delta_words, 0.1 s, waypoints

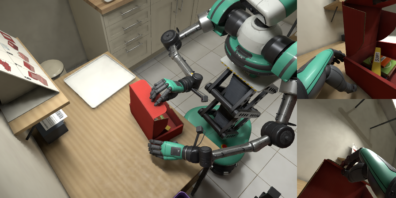R 12 725 529, -80 38 -47, -33 -92 -19, 0, tips 17 39 124, 28 52 126, 5 53 125, -12 52 122, -28 53 109. L 34 914 434, -37 75 55, 92 37 12, 83, tips 15 2 124, 21 -96 126, 4 -96 126, -12 -96 122, -28 -96 107. Base. Camera 1785, -2 80 60, 100 3 0

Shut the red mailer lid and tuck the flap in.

R left 2 down 16 near 3 tipleft 1t502528486i491484493m500493497r501495498l500499501 L left 1 down 1 near 1 tipaway 0 open 1t500501500i500500500m500500500r500499500l500500500 B500501500
